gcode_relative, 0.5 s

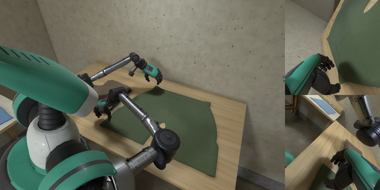R 308 206 65, -1 -1 -100, -42 91 -1, 52, tips 15 14 124, 21 80 125, 4 81 125, -12 81 122, -28 83 109. L 711 270 93, 33 19 -92, -49 87 1, 52, tips 15 -14 124, 21 -80 125, 4 -81 125, -12 -81 122, -27 -83 109. Base. Camera 80 -460 762, 46 62 -63, 80 -60 -1

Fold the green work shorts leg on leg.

T1 G91 G1 X-3.4 Y5.1 Z-22.7 A0.0 B0.0 C0.0 S51.5
T2 G91 G1 X26.4 Y0.1 Z-43.9 A1.3 B-1.5 C-5.1 S51.5
